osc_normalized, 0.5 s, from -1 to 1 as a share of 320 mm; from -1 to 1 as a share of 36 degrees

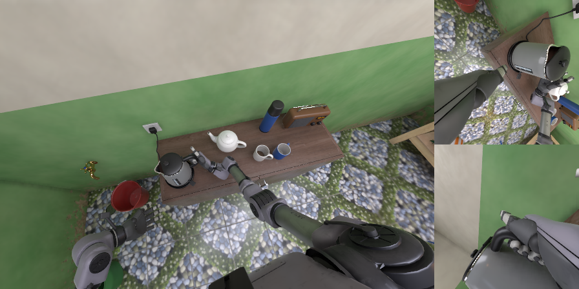R 496 40 971, 7 96 28, 99 -11 13, 0, tips 65 95 80, 21 37 71, 5 37 68, -11 34 60, -26 33 54. L 299 189 1055, 0 -99 -15, -24 -14 96, 28, tips 56 -104 74, 30 -140 101, 5 -153 102, -20 -144 98, -45 -123 84. Base. Head -23 66. Camera 215 -23 1703, 38 -16 -91, -39 -92 0

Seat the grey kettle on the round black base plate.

[0.000, -0.002, -0.009, -0.030, 0.008, 0.012, 1.00, 0.000, 0.000, 0.000, 0.000, 0.001, 0.026, 0.000, -0.003, 0.010, 0.000, 0.000, 0.000, -0.002, 0.002, 0.009, 0.000, 0.000, 0.000, 0.000, 0.000, 0.000, 0.42, 0.000, 0.000, 0.000, 0.000, 0.000, 0.000, 0.000, 0.000, 0.000, 0.000, 0.000, 0.000, 0.000, 0.000, 0.000, 0.000, 0.000, 0.000, 0.000, 0.000]
